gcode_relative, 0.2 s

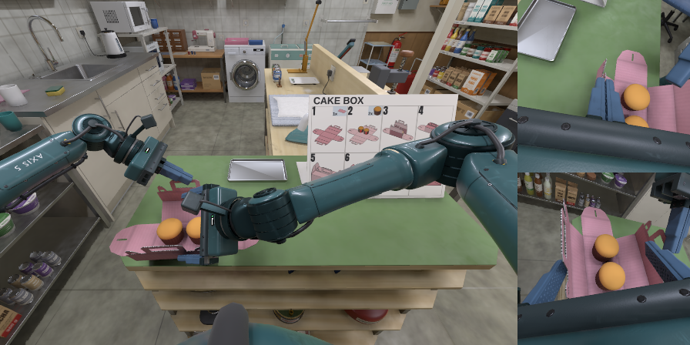R 385 107 997, 38 75 -54, 84 -4 54, 110. L 523 128 1005, -3 -77 -64, -100 5 -1, 0. Base. Head -6 39. Camera 114 -9 1346, 77 -8 -64, -11 -99 0

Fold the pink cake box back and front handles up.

T1 G91 G1 X12.8 Y0.2 Z7.7 A0.0 B0.0 C0.0 S109.8
T2 G91 G1 X-10.0 Y1.1 Z2.5 A0.0 B0.0 C0.0 S0.0
